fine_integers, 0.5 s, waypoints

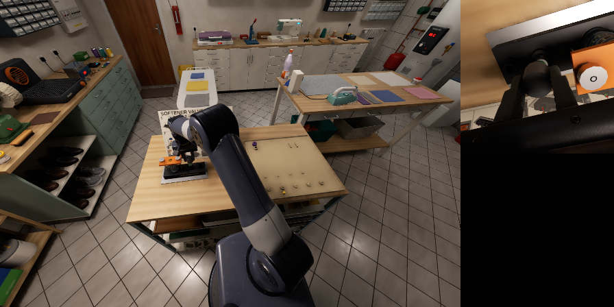R 559 282 126, -1 -1 -100, -2 100 -1, 32. Base. Head -8 49. Camera 19 144 754, 65 -10 -75, -15 -99 0
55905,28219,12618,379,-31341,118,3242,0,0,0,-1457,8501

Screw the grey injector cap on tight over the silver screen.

56070,28807,11077,378,-31368,73,2254,4,-2,1,-1481,8496
